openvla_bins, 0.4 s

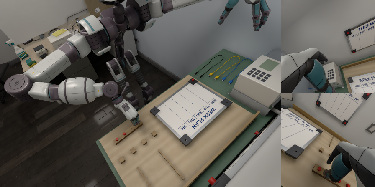R -38 166 927, 18 63 76, 59 55 -59, 11, tips 22 36 153, 23 80 155, 9 54 93. L 415 -299 642, 17 63 75, -77 -39 51, 119, tips 22 14 152, 30 -130 154, 6 -130 154. Base. Camera 891, -18 -63 -76

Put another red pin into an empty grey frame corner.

141 139 151 128 128 128 24 128 128 128 128 128 128 128 128 128 128 128 128 128 128 128 255 128 128 128 128 128 128 128 128 128 128 128 128
